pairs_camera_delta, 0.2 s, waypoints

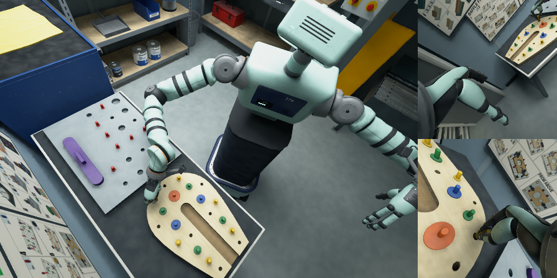R -201 220 707, -13 53 84, -38 75 -53, 4, tips 12 30 105, 17 46 106, 3 48 106. L 446 190 511, -13 53 84, 70 -55 45, 81, tips 13 10 103, 18 -89 104, 3 -90 105. Base. Camera 794, 13 -53 -84

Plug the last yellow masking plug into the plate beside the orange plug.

R: position x=+0 y=+2 z=+3 grip=-4 thumb thumb_x=+0 thumb_y=+10 thumb_z=-3 index index_x=+0 index_y=-5 index_z=-2 middle middle_x=+1 middle_y=-6 middle_z=-3 | L: position x=+0 y=+0 z=+0 | base forward=+0 left=+0 turn_left=+0.0
